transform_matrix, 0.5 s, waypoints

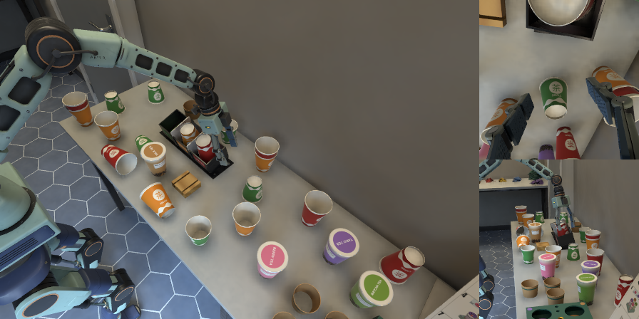R 642 -221 169, 14 -31 -94, 92 39 1, 83. Base. Camera 175 -659 915, 49 40 -78, 69 -72 6
matrix: -0.361 0.921 0.143 0.642 0.868 0.388 -0.310 -0.221 -0.341 0.012 -0.940 0.169; gripper: 0.083
base: 0.000 0.000 0.000

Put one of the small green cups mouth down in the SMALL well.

matrix: -0.371 0.918 0.138 0.659 0.863 0.395 -0.314 -0.333 -0.343 0.002 -0.939 0.120
